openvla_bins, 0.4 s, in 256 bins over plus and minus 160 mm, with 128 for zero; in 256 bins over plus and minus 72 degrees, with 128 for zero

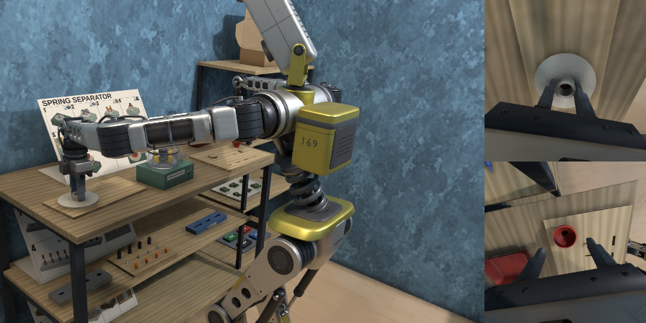R -21 -152 1859, -8 94 33, 83 24 -51, 79. L -496 101 1242, -8 94 33, 69 29 -66, 34. Base. Camera 573, 8 -94 -33

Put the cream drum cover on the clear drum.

128 128 128 128 128 128 183 130 104 120 128 128 128 56 128 128 128
